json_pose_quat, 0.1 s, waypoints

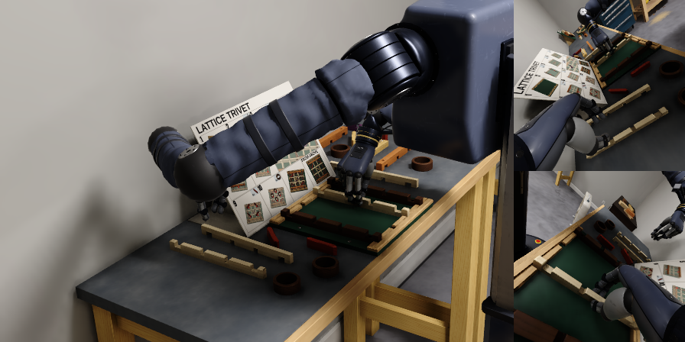R 426 -192 37, 3 1 -100, -12 99 0, 8, tips 15 35 124, 23 58 125, 6 58 125, -10 43 56, -21 42 51. L 525 218 132, 0 0 -100, -16 99 0, 26, tips 15 -27 124, 24 -68 125, 6 -67 125, -10 -40 66, -21 -39 60. Base. Camera -624 1194 866, 66 -64 -39, -72 -70 -6
{"right": {"position": [0.426, -0.192, 0.037], "rotation": [0.014, -0.061, 0.998, 0.003], "gripper": 0.008, "thumb": [0.015, 0.035, 0.124], "index": [0.023, 0.058, 0.125], "middle": [0.006, 0.058, 0.125], "ring": [-0.010, 0.043, 0.056], "little": [-0.021, 0.042, 0.051]}, "left": {"position": [0.525, 0.218, 0.132], "rotation": [0.000, -0.078, 0.997, -0.001], "gripper": 0.026, "thumb": [0.015, -0.027, 0.124], "index": [0.024, -0.068, 0.125], "middle": [0.006, -0.067, 0.125], "ring": [-0.010, -0.040, 0.066], "little": [-0.021, -0.039, 0.060]}, "base": [0.000, 0.000, 0.000]}

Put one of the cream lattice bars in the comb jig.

{"right": {"position": [0.426, -0.192, 0.035], "rotation": [0.011, -0.059, 0.998, 0.002], "gripper": 0.000, "thumb": [0.016, 0.046, 0.122], "index": [0.023, 0.054, 0.124], "middle": [0.006, 0.054, 0.123]}, "left": {"position": [0.524, 0.217, 0.132], "index": [0.024, -0.067, 0.125], "middle": [0.006, -0.066, 0.125]}}
